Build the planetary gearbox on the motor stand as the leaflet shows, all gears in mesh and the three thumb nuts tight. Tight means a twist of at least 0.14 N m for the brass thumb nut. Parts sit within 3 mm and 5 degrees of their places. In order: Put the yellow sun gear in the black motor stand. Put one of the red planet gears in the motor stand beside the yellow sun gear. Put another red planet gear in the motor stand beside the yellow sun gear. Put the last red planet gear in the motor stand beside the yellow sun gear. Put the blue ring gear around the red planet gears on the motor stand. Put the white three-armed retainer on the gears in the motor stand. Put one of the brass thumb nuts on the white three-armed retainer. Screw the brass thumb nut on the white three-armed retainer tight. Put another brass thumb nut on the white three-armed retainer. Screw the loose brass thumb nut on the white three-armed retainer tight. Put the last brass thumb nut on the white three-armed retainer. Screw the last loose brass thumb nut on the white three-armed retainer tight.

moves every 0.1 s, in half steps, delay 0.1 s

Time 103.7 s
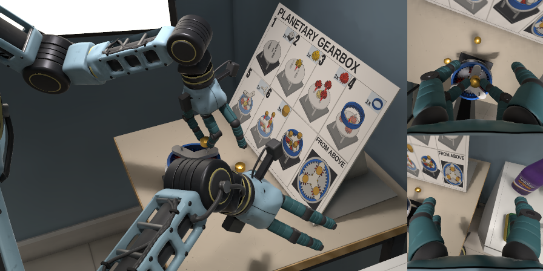C537 R523651401557568546563500423112t519426627i519575627m481574627r481426627e449617313 L495660466512599510564500423091t519572626i519465633m481485630r481516630e417625483

Lt500510495i500484498
Lt500508496i500484497
hold
hold
L498506501
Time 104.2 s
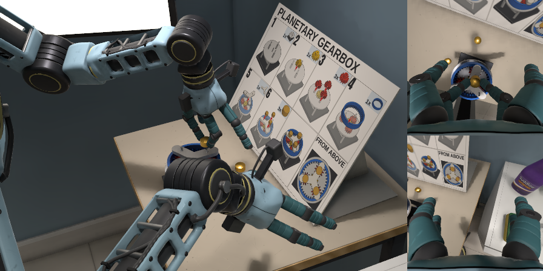C537 R523651401557568546563500423112t519426627i519575627m481574627r481426627e449617313 L494660466512599510564500423112t519587619i519444631m481485630r481516630e417625483

L498512501
L498514501
L498512501
L498508501
L496506501
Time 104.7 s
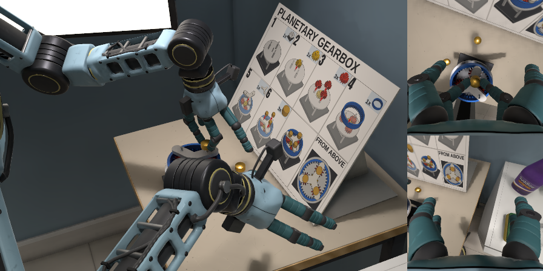C537 R523651401557568546563500423112t519426627i519575627m481574627r481426627e449617313 L495662466512599510564500423112t519587619i519442630m481485630r481516630e417625483

L496506501
L496506501
L498506501
L498506501
L498506501
